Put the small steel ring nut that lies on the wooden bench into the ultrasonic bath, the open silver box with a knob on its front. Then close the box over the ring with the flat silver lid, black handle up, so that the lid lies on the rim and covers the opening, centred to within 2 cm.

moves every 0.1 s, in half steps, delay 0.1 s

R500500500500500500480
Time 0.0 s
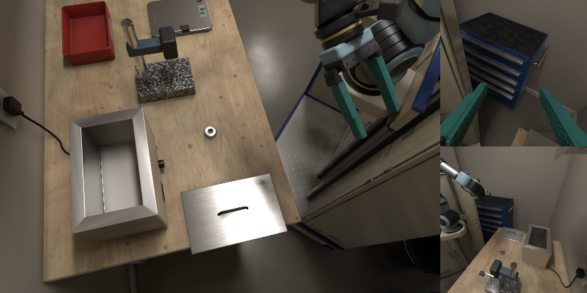C567 R571607304550551430422491438080e616536378

R494504503502504500500
R485510508504510498500
R471520515506520497500
R460530520508528495500
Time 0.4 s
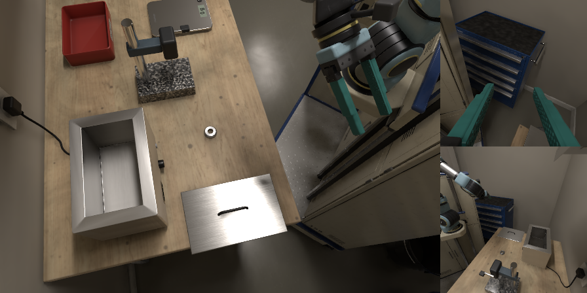C567 R567609306545553428417494444060e616536378

R452534523512532495500
R448538524514534495500
R448540525512534495500
R450542525512536495500
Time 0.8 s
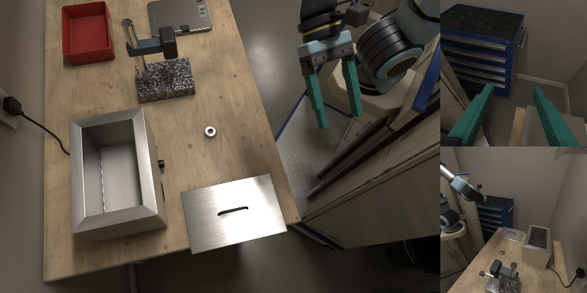C567 R556617311529557423406501466060e615536378

R450542525514536495500
R450542525514536495500
R448544525512536495500
R450544525512534495500
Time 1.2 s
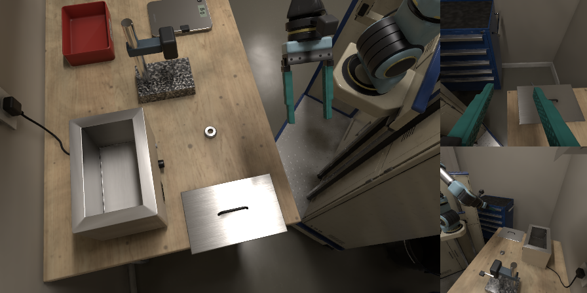C567 R546627316511563423401508492060e613536377

R450544525512534495500
R453544527514536495500
R453544527514536495500
R455546527512536495500
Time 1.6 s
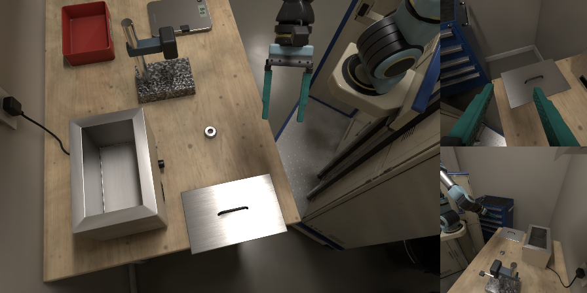C567 R535637322494570429403512519060e609536376

R455548527512536495500
R455548527514536495500
R457548527514536495500
R457548527512536495500
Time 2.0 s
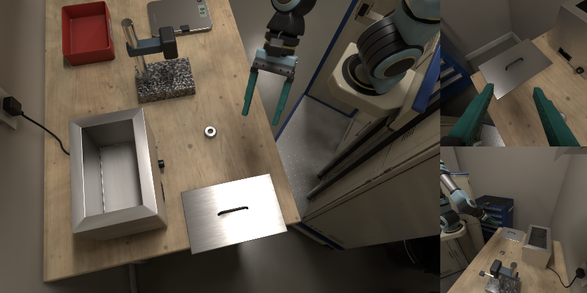C567 R525648328480577439412513545060e603536375

R459550526512534495500
R459550526514534495500
R461550526514536495500
R461550526512536495500
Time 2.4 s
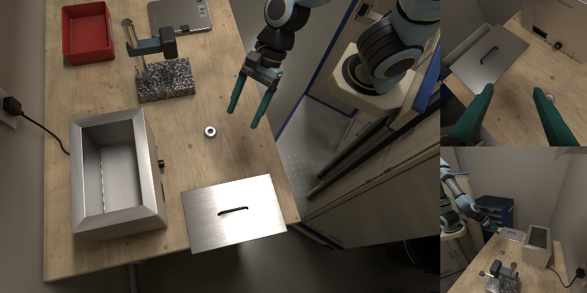C567 R516659333469583453427511567060e594537372

R462552526512536495500
R462552526514536495500
R464552524514534495500
R464552524512534495500
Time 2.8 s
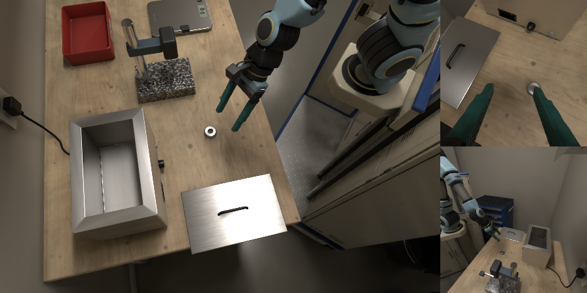C567 R508670339463588470448507585060e582539368

R466552524512534495500
R470550523512534497500
R478540518510528497500
R483526512506518497500
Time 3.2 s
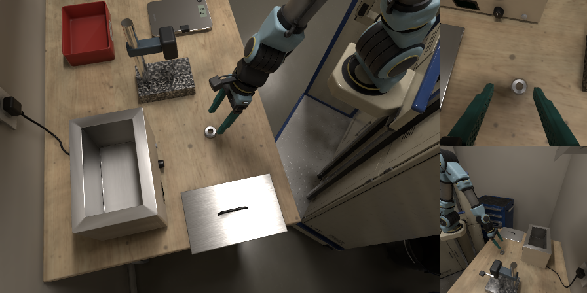C567 R502682343461591486469501595060e570544359

R489512509504510500500
hold
R500498500
hold
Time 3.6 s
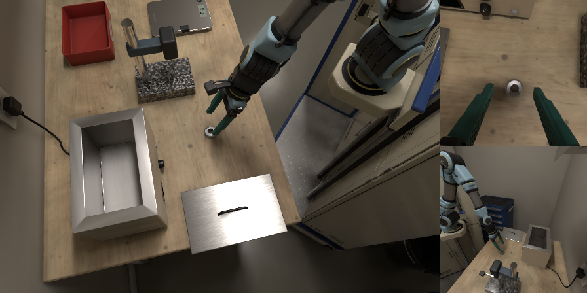C567 R501683344461591489473500596060e569545356

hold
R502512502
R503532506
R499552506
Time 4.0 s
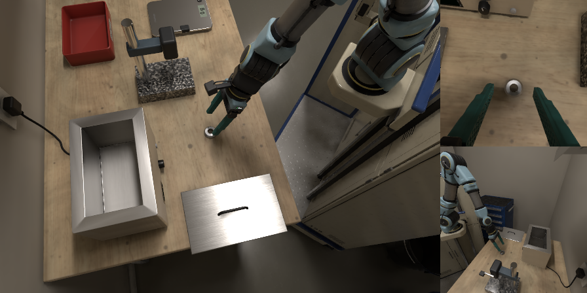C567 R501687345461592489473500596060e567548350

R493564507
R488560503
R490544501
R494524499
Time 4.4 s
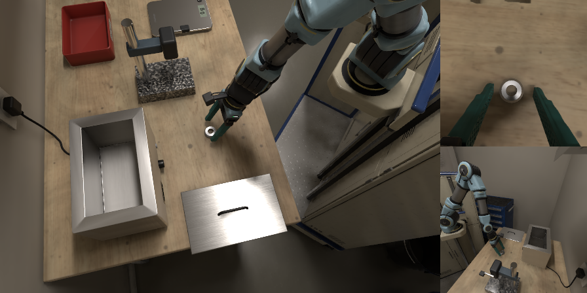C567 R500699345461592489473500596060e557558337

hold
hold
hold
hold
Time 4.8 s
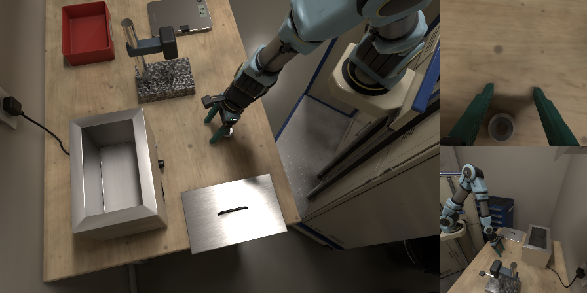C567 R499700345461592489473500596060e556559336

hold
hold
hold
R500482502
R506466501
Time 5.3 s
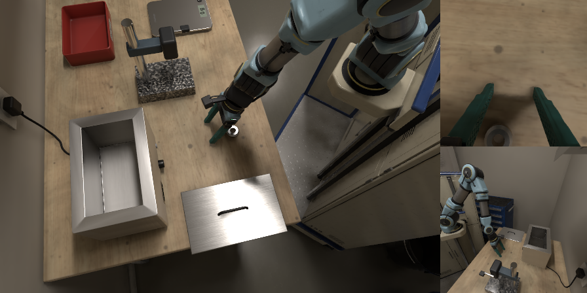C567 R499699345461592489473500596060e557558337

R526458503502502496500
R551460505501502492500
R573476508503500486500
R583500507504500483500
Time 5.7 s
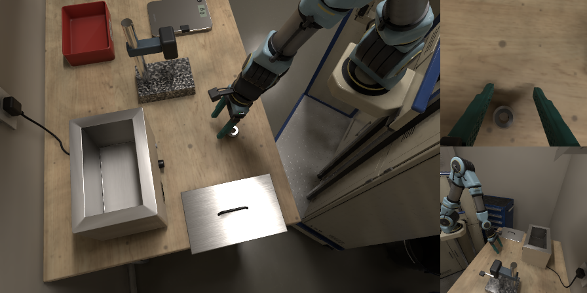C567 R509692346466594491474500597060e566549348

R561524504503500488500
R530542497
R506542497
R496528498
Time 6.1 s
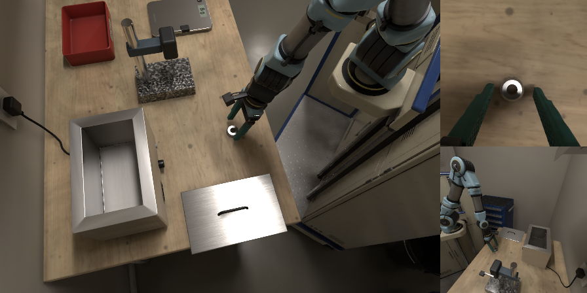C567 R517699346472596492474500597060e564552341

R494512501
R498504500
hold
hold
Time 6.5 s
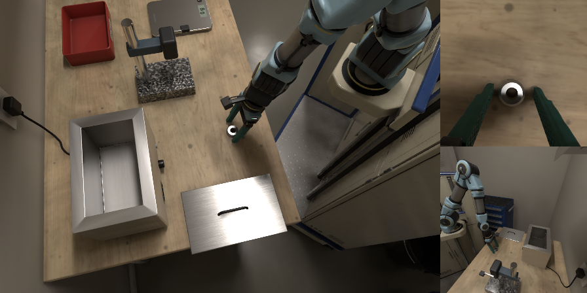C567 R516700346471596492474500597060e562554339

R500498500502500500466
hold
hold
hold
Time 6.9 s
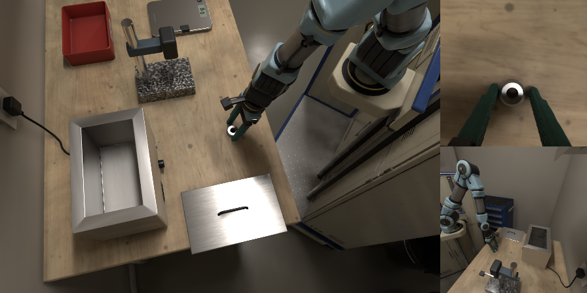C567 R516700346472596493474499597038e562554339

hold
hold
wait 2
R498480498
R494462497
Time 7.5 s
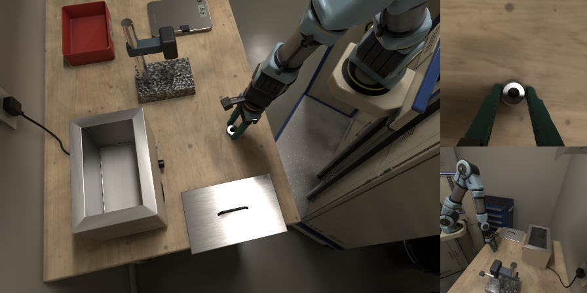C567 R516699346472596493474499597037e563553341

R494460499
R496470498
R496476496498500498500
R496478496
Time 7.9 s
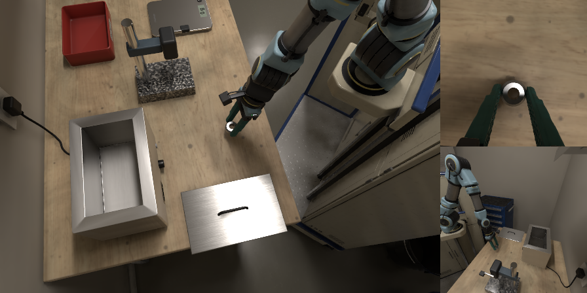C567 R515692345472596493474500597037e566547353

R496480498
R498480498
R494476499500500502500e502492562
R492474499
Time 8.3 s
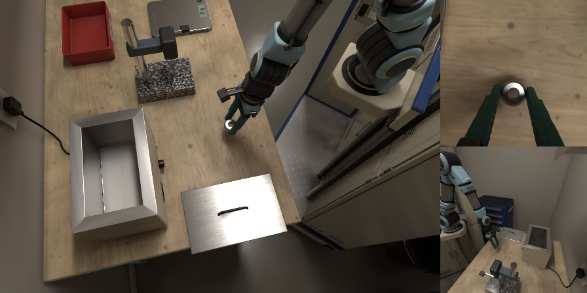C567 R513687345471596492474500597037e567545366

R492474497
R485460492
R479444488500500502500
R474436485
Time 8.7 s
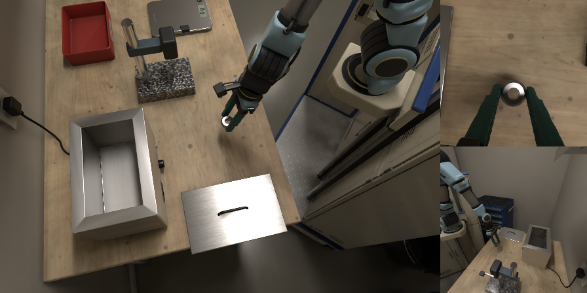C567 R511681343471595492474500597037e568544375

R463428476
R449418469
R438418462
R429426459498502502500
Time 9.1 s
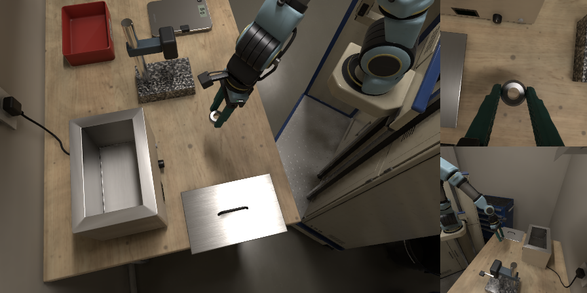C567 R500662336471595492474500597037e573542382

R423438454
R418448450
R412456449500500504500
R410464447
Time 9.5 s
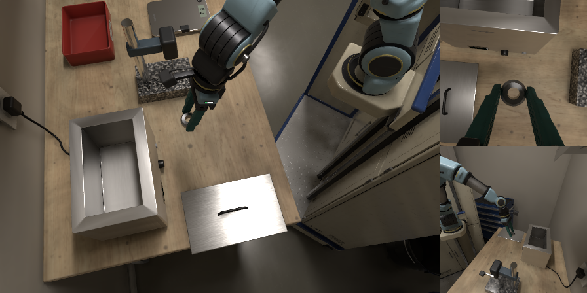C567 R482651326470595492475500597037e563547382

R410474445
R408482443
R406488445498500504500
R406492445
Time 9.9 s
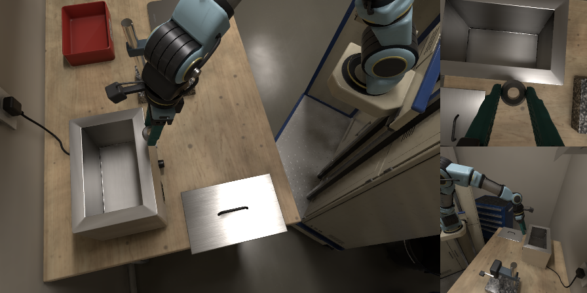C567 R462647314469595492475500597037e546557376

R410496447
R418500448500502504500
R438500460
R457500474
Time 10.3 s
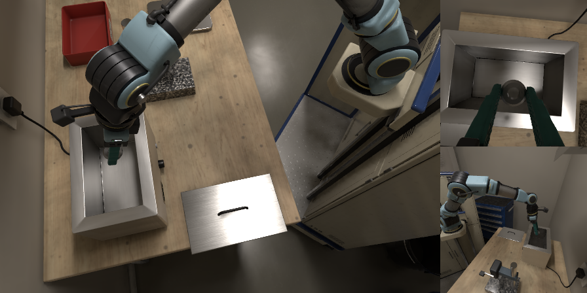C567 R445647303468594492476500597037e532570367

R479498488
hold
hold
hold
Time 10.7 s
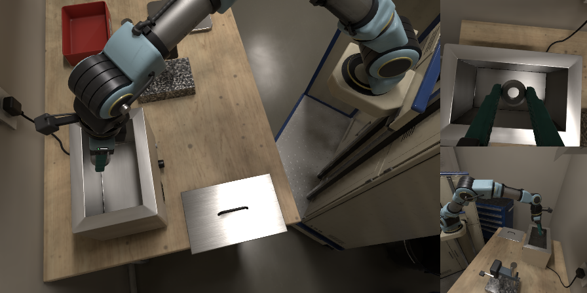C567 R442648301467594492476500597037e531572365

R500514500500500498500
R498536500501500494500
R496562500503500490500
R494578499503500486500
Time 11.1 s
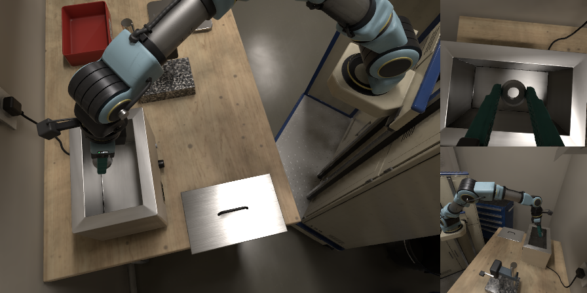C567 R442655301471596493476500597037e527577364

R494592499504500483500
R494596501505498485500
R496588498503498492500e472552481
R496576498e480538486
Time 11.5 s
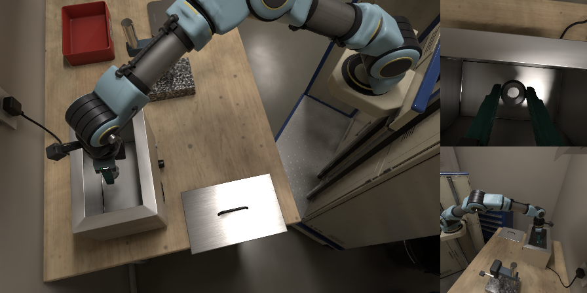C567 R440675301481598496475500597037e519590360

R496556500e489524493
R498538500
R500522500
R500516500
